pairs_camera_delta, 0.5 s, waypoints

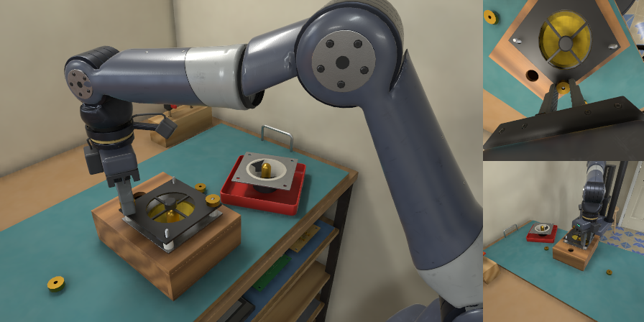R -198 71 615, 0 85 53, 42 48 -77, 24. Camera 511, 0 -85 -53

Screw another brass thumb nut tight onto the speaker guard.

position x=+1 y=+1 z=+1 rotation rx=-0.1 ry=+46.9 rz=+29.3 grip=-24
